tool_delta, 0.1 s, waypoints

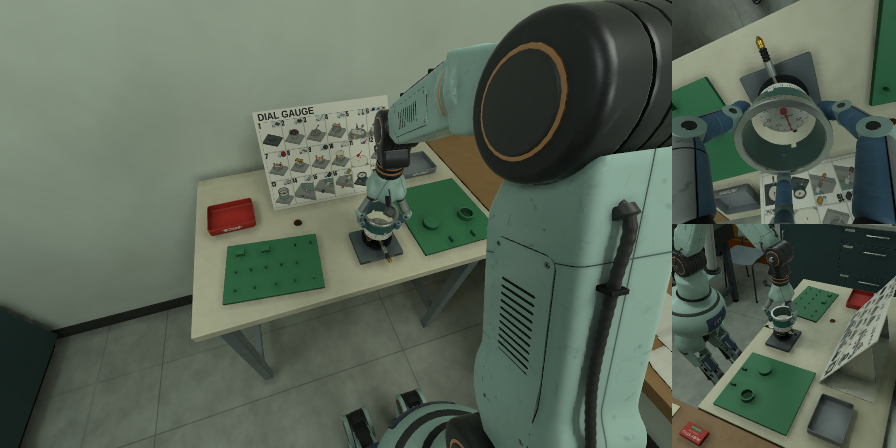R 115 522 465, 0 100 1, -84 0 55, 79, tips 0 -47 146, 40 23 146, -42 24 146. Base. Head -17 50. Camera 649, 0 77 64, 100 0 0

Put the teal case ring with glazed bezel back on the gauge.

R502501507500501500485t500530492i463477485m537476485 B500500500 E500499
